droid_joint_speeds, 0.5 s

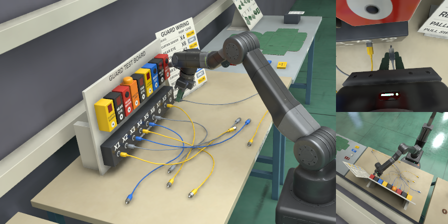R joints 25 55 46 11 60 -29, 719 -342 87, 37 0 -93, 0 -100 0, 15. Torso joints 380. Base. Camera -36 1201 914, 42 -78 -46, -90 -42 -10

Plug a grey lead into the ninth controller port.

[-0.03, 0.10, -0.19, -0.03, 0.10, 0.07, 1.00, 0.000, 0.000, 0.000, 0.000]
